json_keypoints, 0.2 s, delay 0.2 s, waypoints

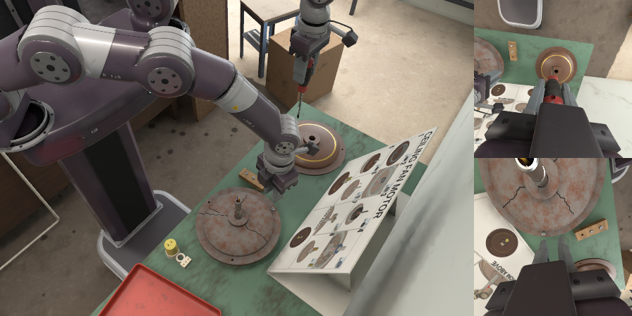R 450 139 89, 0 0 -100, -96 27 0, 22. L 362 370 271, 0 0 -100, 5 100 0, 33. Base. Camera 676 -288 865, -38 47 -80, 78 63 0
{"right": {"points": [450.0, 138.9, 209.0, 470.0, 132.9, 89.0, 429.4, 144.2, 89.0]}, "left": {"points": [361.4, 370.3, 390.9, 363.0, 396.6, 270.9, 360.1, 343.4, 271.0]}, "base": [0.0, 0.0, 0.000]}

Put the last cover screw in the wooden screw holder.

{"right": {"points": [466.7, 128.0, 194.9, 485.4, 117.4, 74.9, 448.3, 137.3, 74.8]}, "left": {"points": [360.7, 370.2, 390.7, 361.9, 392.0, 270.7, 359.5, 348.7, 270.6]}, "base": [-0.1, 0.1, 0.000]}
